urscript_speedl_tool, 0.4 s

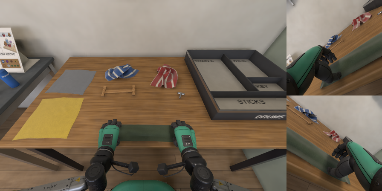R 143 507 227, 0 86 50, 0 -50 86, 39, tips 16 20 124, 21 74 125, 4 75 125, -12 75 122, -27 77 110. L -115 507 231, 0 86 50, 0 50 -86, 40, tips 16 -19 124, 21 -75 125, 4 -74 125, -13 -75 121, -27 -76 109. Base. Head 0 43. Camera 535, 0 74 67, 100 0 0

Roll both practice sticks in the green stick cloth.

speedl(in_tool([0.004, 0.016, -0.013, 0.15, 0.01, 0.00]), a=5) # right
rq_move(105) # right
set_thumb([-0.004, -0.020, -0.002]) # right
set_index([0.000, 0.012, 0.000]) # right
set_middle([0.000, 0.011, 0.000]) # right
set_ring([0.000, 0.012, 0.000]) # right
set_little([0.000, 0.012, 0.000]) # right
speedl(in_tool([0.000, -0.014, -0.014, -0.15, 0.01, -0.01]), a=5) # left
rq_move(106) # left
set_thumb([-0.002, 0.017, -0.001]) # left
set_index([0.000, -0.013, 0.000]) # left
set_middle([0.000, -0.012, 0.000]) # left
set_ring([0.000, -0.014, 0.000]) # left
set_little([0.000, -0.012, 0.000]) # left
set_base([0.000, 0.000, 0.000])
set_head([0.00, 0.00])
